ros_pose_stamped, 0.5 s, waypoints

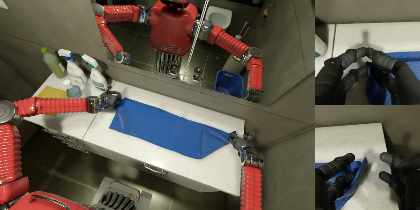R 690 -592 61, 71 -5 -70, -7 -100 0, 40, tips 18 -28 147, 18 28 147, -18 28 146, -18 -28 146. L 700 161 69, 71 -5 -70, -7 -100 0, 0, tips 19 2 147, 18 -7 148, -18 -6 147, -18 11 147. Camera 257 -206 922, 48 11 -87, 32 -95 5
right_pose: {position: {x: 0.6900, y: -0.5917, z: 0.0608}, orientation: {x: 0.922, y: -0.031, z: 0.385, w: 0.015}}
right_gripper: {position: 0.0396}
right_thumb: {thumb_x: 0.0184, thumb_y: -0.0277, thumb_z: 0.1466}
right_index: {index_x: 0.0184, index_y: 0.0279, index_z: 0.1466}
right_middle: {middle_x: -0.0184, middle_y: 0.0277, middle_z: 0.1464}
right_ring: {ring_x: -0.0184, ring_y: -0.0281, ring_z: 0.1461}
left_pose: {position: {x: 0.6999, y: 0.1607, z: 0.0691}, orientation: {x: 0.922, y: -0.034, z: 0.385, w: 0.014}}
left_gripper: {position: 0.0000}
left_thumb: {thumb_x: 0.0186, thumb_y: 0.0021, thumb_z: 0.1467}
left_index: {index_x: 0.0184, index_y: -0.0071, index_z: 0.1478}
left_middle: {middle_x: -0.0184, middle_y: -0.0056, middle_z: 0.1472}
left_ring: {ring_x: -0.0184, ring_y: 0.0114, ring_z: 0.1473}

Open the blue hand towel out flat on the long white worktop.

right_pose: {position: {x: 0.6751, y: -0.5328, z: 0.0907}, orientation: {x: 0.924, y: -0.021, z: 0.383, w: 0.011}}
right_gripper: {position: 0.0436}
right_thumb: {thumb_x: 0.0184, thumb_y: -0.0293, thumb_z: 0.1466}
right_index: {index_x: 0.0184, index_y: 0.0295, index_z: 0.1466}
right_middle: {middle_x: -0.0184, middle_y: 0.0293, middle_z: 0.1464}
right_ring: {ring_x: -0.0184, ring_y: -0.0291, ring_z: 0.1461}
left_pose: {position: {x: 0.6996, y: 0.1608, z: 0.0692}, orientation: {x: 0.922, y: -0.034, z: 0.385, w: 0.014}}
left_thumb: {thumb_x: 0.0185, thumb_y: -0.0243, thumb_z: 0.1295}
left_index: {index_x: 0.0184, index_y: 0.0318, index_z: 0.1210}
left_middle: {middle_x: -0.0184, middle_y: 0.0322, middle_z: 0.1204}
left_ring: {ring_x: -0.0184, ring_y: -0.0281, ring_z: 0.1224}
